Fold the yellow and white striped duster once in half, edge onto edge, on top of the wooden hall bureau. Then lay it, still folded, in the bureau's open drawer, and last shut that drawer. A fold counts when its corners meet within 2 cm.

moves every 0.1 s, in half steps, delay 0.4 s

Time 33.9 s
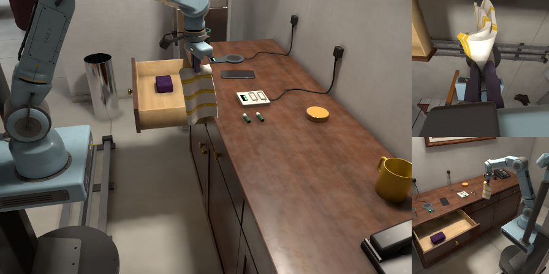C535 R493614499500600500540500408007e420538474

hold
hold
hold
hold
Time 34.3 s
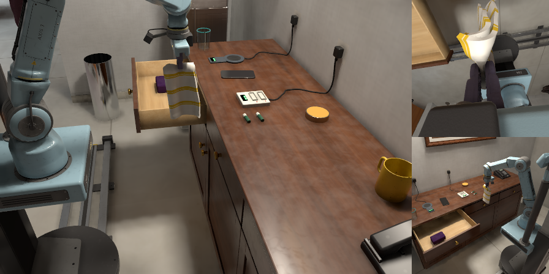C535 R482615507500600500519500402007e413536476

hold
hold
hold
hold
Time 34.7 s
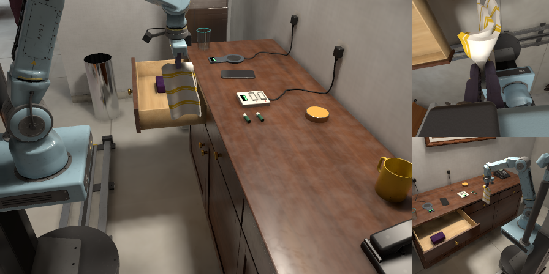C535 R482615507500600500519500402007e413536476

hold
hold
hold
hold
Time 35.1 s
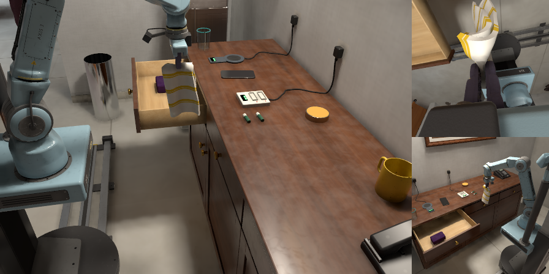C535 R482615507500600500519500402007e413536476

hold
hold
B500504500
B500514500
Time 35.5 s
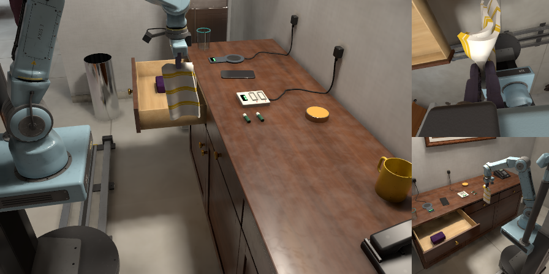C535 R482615507500600500519500402007e413536476

B500526500
B500537500
B500546500
B500554500
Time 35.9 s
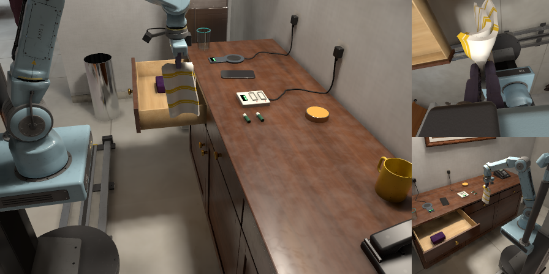C535 R482615509500600501519501402007e413536478

B500559500
B500562500
B500561500
B501559500
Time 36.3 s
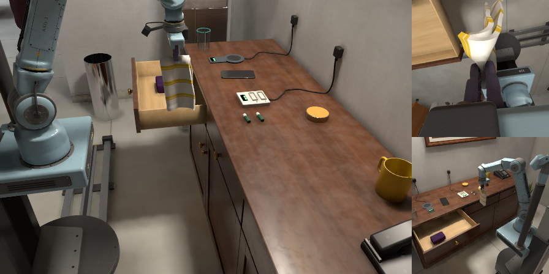C535 R478615528500600500519500402007e409536497

B501554500
B500547500
B500538500
B500528500
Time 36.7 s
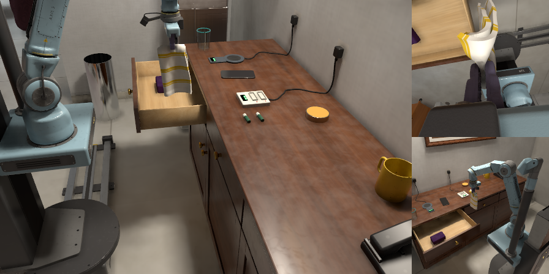C535 R474615552500600500519500402007e405536517

B500516500
hold
hold
hold
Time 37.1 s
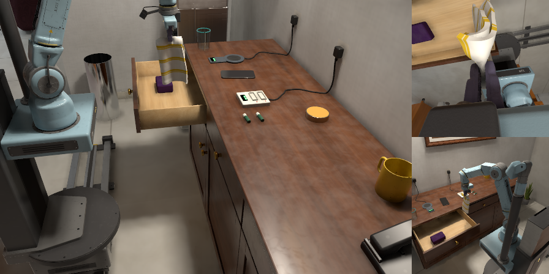C535 R470615572500600500519500402007e401536541

hold
hold
R500500500500500500500
hold
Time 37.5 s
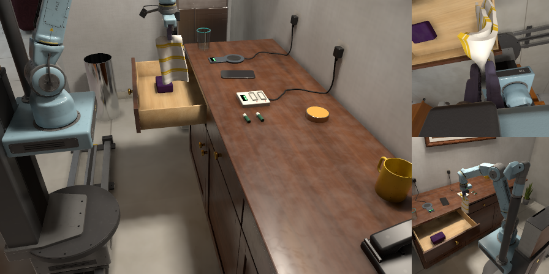C535 R470615573500600500519500402007e401536542

hold
R500526500
R500564500
R500590500
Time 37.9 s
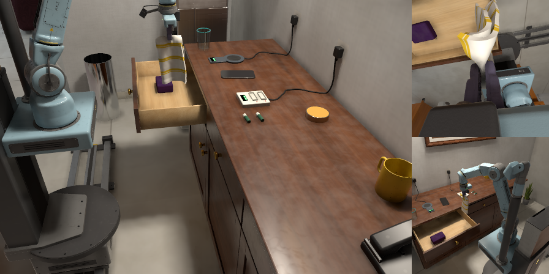C535 R470615573500600500520500402007e401536542

R500598502
R500604502
R500604502
R498598504
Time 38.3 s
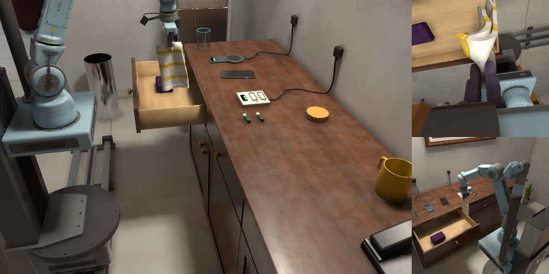C535 R470627573500600500520500402007e405538544

R497596508
R496590520500502500500
R493580534
R490572549
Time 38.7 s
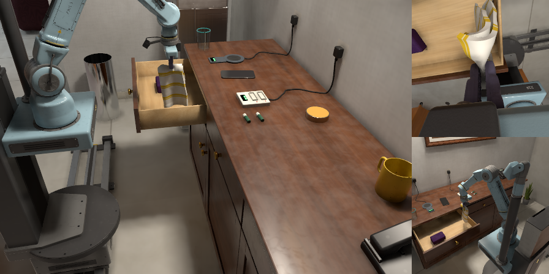C535 R470650574500600500520500402007e414544550

R489570559
R486568567
R486568569
R485564573
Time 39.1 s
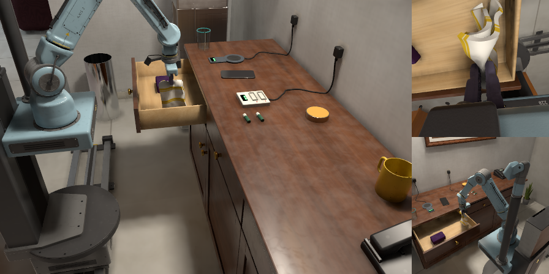C535 R469666579500600500519500402007e422551556

R485560577
R483550575
R486544569
R489538559
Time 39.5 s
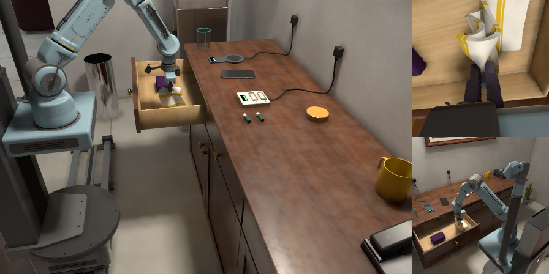C535 R466683596500600500519500402007e427565572

R490534549
R493534532
R497536512
R500536500
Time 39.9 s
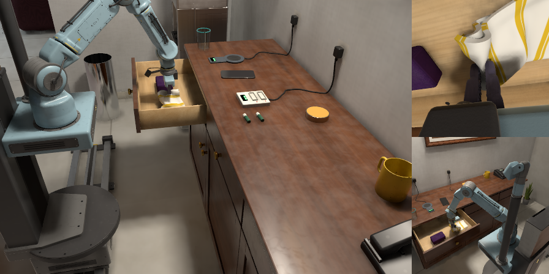C535 R463693611500600500519500402007e426575584

R500536496500502500513
R500524504
R497510516500500500522
R494506522
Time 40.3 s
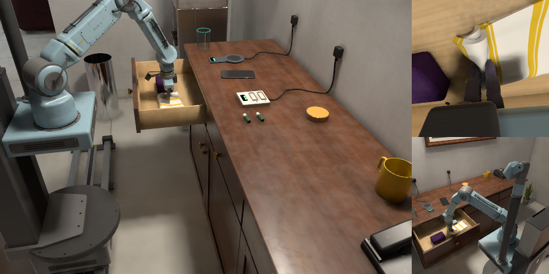C535 R462701615500600500519500402007e427582588

R494506526500500500516
R494506526
R494506526
R496506518
